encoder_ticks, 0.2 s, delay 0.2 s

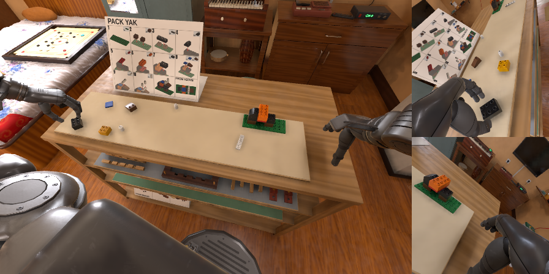R joints 99 47 -100 115 -123 63 -116, 500 -137 111, 0 0 -100, 97 24 0, 96, tips 15 -12 123, 21 106 124, 4 106 125, -13 107 122, -28 104 102. L joints 61 98 -87 48 153 -73 -99, 247 730 61, 0 0 -100, -85 53 0, 44, tips 15 -17 124, 24 -76 125, 7 -76 126, -10 -40 66, -21 -39 59. Torso joints 253. Base. Head 28 50. Camera 95 39 533, 51 30 -81, 47 -88 -3
3174,2581,907,3355,645,2760,730,96,15,-12,123,21,106,124,4,106,125,-13,107,122,-28,104,102,2741,3163,1061,2591,3792,1218,927,44,15,-17,124,24,-76,125,7,-76,126,-10,-40,66,-21,-39,59,253,0,0,2048,2365,2616

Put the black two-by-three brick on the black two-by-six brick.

3174,2581,907,3354,645,2760,730,96,15,-12,123,21,106,124,4,106,125,-13,107,122,-28,104,102,2739,3161,1052,2593,3801,1226,921,44,15,-17,124,24,-76,125,7,-77,125,-10,-40,66,-21,-39,59,253,0,0,2048,2365,2616
